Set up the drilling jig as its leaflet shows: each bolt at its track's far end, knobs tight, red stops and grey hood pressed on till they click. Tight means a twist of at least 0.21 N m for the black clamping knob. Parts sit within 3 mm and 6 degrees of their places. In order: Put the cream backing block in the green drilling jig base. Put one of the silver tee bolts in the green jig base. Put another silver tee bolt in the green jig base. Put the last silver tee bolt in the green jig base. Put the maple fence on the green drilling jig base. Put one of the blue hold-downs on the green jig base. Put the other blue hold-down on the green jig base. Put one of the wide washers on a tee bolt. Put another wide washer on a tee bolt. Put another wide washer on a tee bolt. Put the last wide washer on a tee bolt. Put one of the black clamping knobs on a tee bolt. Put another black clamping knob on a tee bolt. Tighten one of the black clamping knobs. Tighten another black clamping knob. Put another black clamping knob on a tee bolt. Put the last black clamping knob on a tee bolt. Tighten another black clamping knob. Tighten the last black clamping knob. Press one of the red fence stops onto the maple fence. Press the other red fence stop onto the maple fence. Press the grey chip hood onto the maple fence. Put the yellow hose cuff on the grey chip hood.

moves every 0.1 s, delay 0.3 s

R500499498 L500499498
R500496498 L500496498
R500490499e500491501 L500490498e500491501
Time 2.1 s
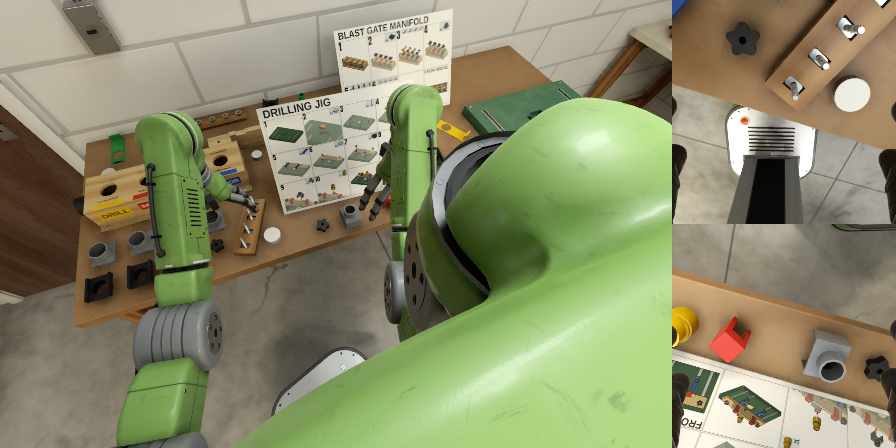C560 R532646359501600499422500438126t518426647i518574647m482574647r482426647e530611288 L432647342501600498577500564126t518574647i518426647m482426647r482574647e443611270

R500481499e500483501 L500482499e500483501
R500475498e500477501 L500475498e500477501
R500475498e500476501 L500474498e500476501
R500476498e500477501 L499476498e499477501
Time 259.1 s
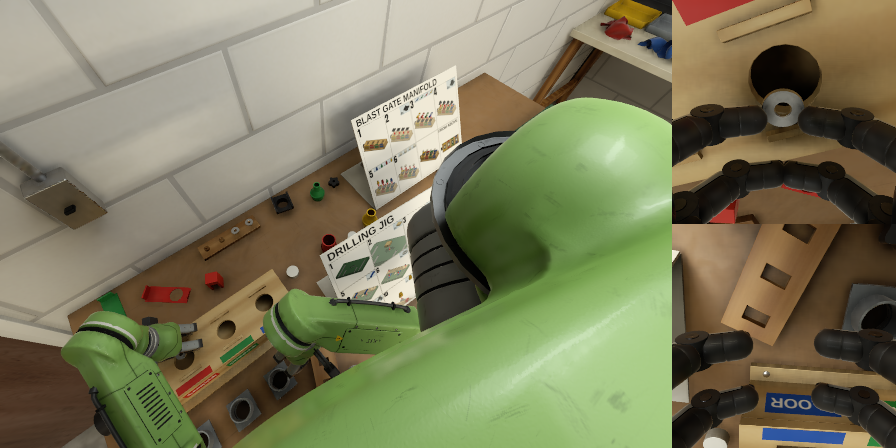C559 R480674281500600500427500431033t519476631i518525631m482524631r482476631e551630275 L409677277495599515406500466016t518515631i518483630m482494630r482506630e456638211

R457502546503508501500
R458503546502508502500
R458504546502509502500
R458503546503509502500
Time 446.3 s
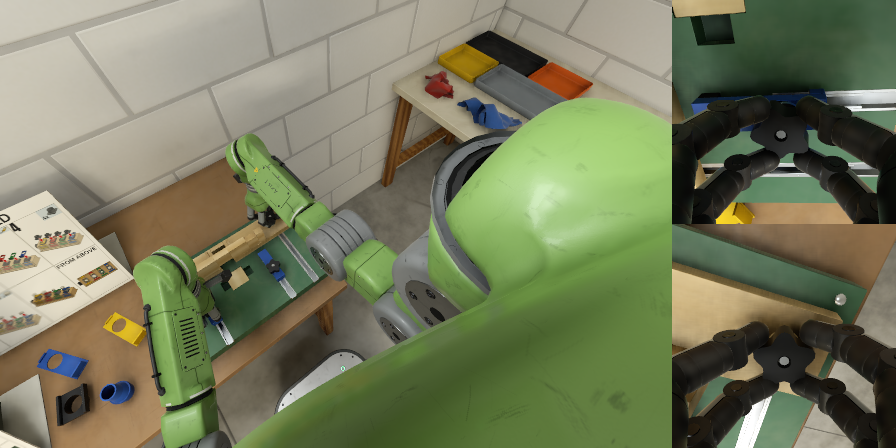C560 R447682368499600500553500585017t519484645i518517645m482511645r482489645e501613310 L419682298488599499557506418016t519516645i518484645m482490644r482515646e449634227

Rt499510496i501485494m501498500r501502500 Li500486502m500478503r500503500
Ri501486495r501501500 Li500498501m500494501
Ri501484493m501497499r501503499 Lt500501500i500505500m500504500
Rt500512495i501482492m501494498r501506498 L501499499500500497500i500507500m500508500r500501500
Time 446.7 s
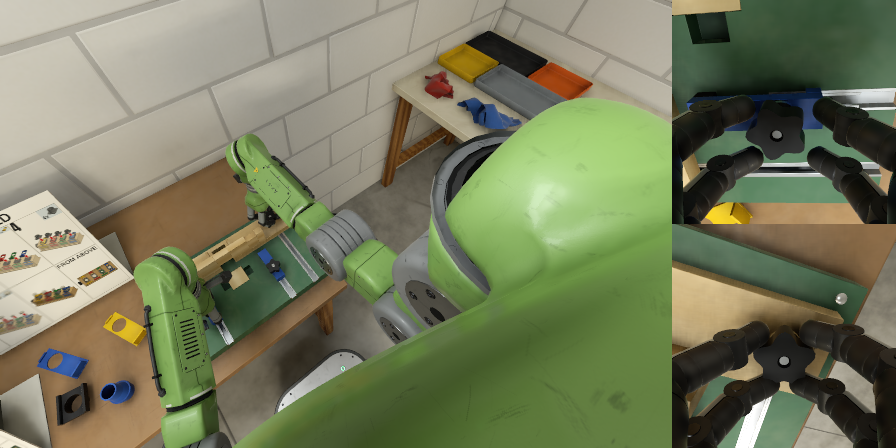C559 R447682368499600500553500585017t519484645i518517645m482511644r482489644e500613310 L419683298488599499557506418038t518525646i518471646m482474646r482525647e449634227

Rt500514494i501480491m501492497r501508497 L501500500500500494500
Ri501480491m501493497r501507497 L500500500500500493500
Ri501480491m501493497r501507497 L500500500500499494500
Ri501480491m501493498r501507498 L500499500500493497500
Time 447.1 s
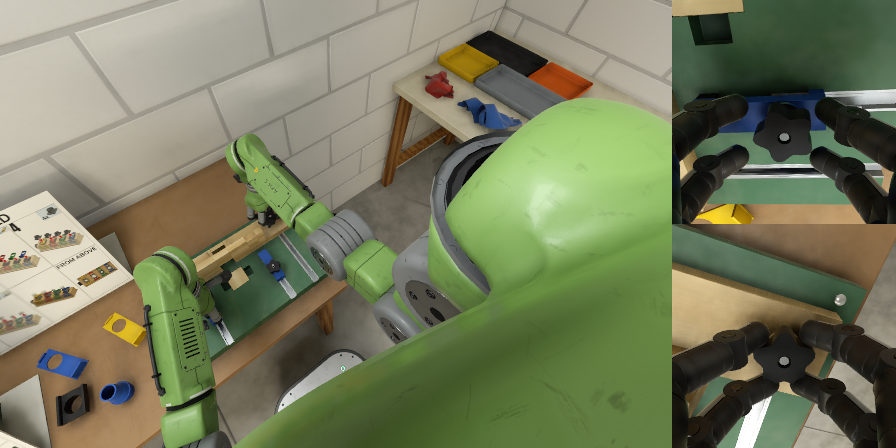C560 R447682368499600500553500585017t518484645i518517645m482511645r482489644e501613310 L419683298490599499557505418039t518526647i518471647m482470647r482526647e449634227

L500499499500486499500
L500499499500488500500
hold
L501500500500499500500
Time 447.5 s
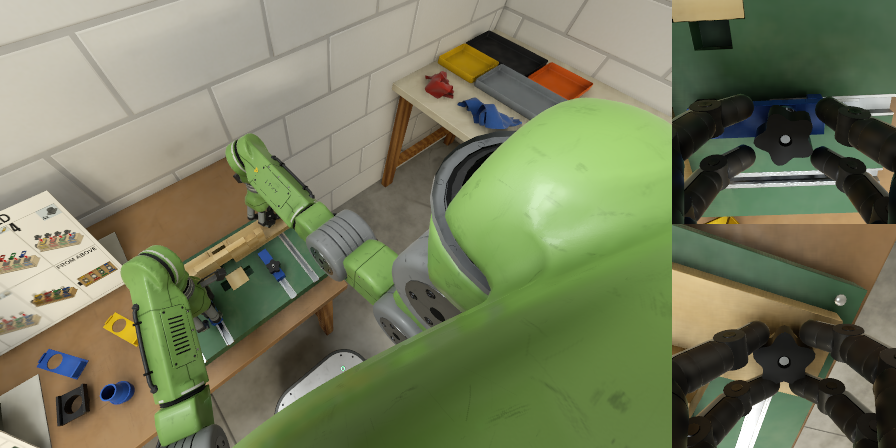C560 R447682368499600500553500585017t519484645i518517645m482511644r482489644e501613310 L420683298498600499560500420037t518527647i518473647m482473647r482526647e448634229

Ri501480491m501494497r501507497 Lt500498500i500502500m500502500r500498500
Ri501480491m501494497r501507497 Lt500493500i500508500m500508500r500492500
Ri501480491m501494498r501507498 Lt500488500i500513500m500512500r500488500
Ri501480491m501494498r501506498 Lt500488500i500512500m500512500r500488500
